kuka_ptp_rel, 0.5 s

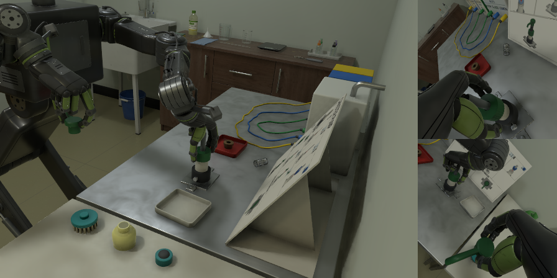R joints 68 75 -42 144 -100 88 -129, 341 -232 224, -1 0 -100, 97 26 -1, 30, tips 15 23 124, 24 68 126, 6 69 125, -10 43 56, -22 42 51. L joints 86 -8 -94 51 65 -114 138, 544 11 89, -1 0 -100, -14 -99 0, 57, tips 15 -11 124, 24 -83 126, 6 -83 125, -10 -40 66, -22 -40 59. Torso joints 378. Base. Camera 910 -747 563, -37 81 -46, 89 45 7

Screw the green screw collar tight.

R: PTP_REL {A1 -0.03, A2 0.05, A3 0.01, A4 -0.01, A5 0.01, A6 -0.06, A7 -0.04}
R: GRIP(15.6)
L: PTP_REL {A1 0.00, A2 -0.04, A3 -0.02, A4 -0.05, A5 0.01, A6 0.01, A7 -0.01}
L: GRIP(41.9)
L: SET_thumb({thumb_x 0.0, thumb_y -7.2, thumb_z 0.0})
L: SET_index({index_x 0.0, index_y 9.5, index_z 0.0})
L: SET_middle({middle_x 0.0, middle_y 8.5, middle_z 0.0})
